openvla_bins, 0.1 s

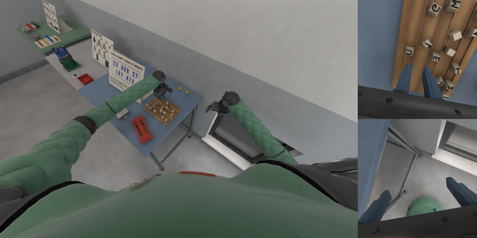R 255 -47 841, -11 27 96, 99 14 7, 110. L -129 -158 947, 0 53 85, -64 66 -41, 22. Base. Camera 798, 0 -52 -85

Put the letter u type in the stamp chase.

128 128 128 128 128 128 255 133 129 132 128 128 128 51 128 128 128
